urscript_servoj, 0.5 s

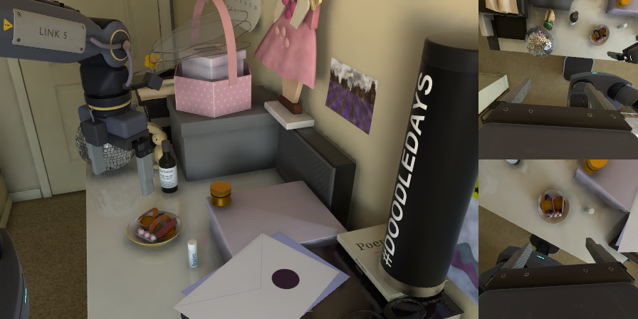R joints -58 35 -15 89 -6 71 10, 371 75 176, 1 0 -100, 60 -80 0, 110. L joints 16 -10 15 73 -19 115 -10, 281 348 410, 0 0 -100, 0 -100 0, 110. Torso joints 592. Camera 369 -568 539, 27 84 -48, 95 -31 0
servoj([-1.0068, 0.6114, -0.2635, 1.5467, -0.1110, 1.2361, 0.1799]) # right
rq_move(0) # right
servoj([0.2709, -0.1805, 0.2564, 1.2736, -0.3370, 2.0143, -0.1683]) # left
rq_move(0) # left
set_torso([0.592])

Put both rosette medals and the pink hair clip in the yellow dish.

servoj([-1.0004, 0.5757, -0.2659, 1.5824, -0.1141, 1.2373, 0.1706]) # right
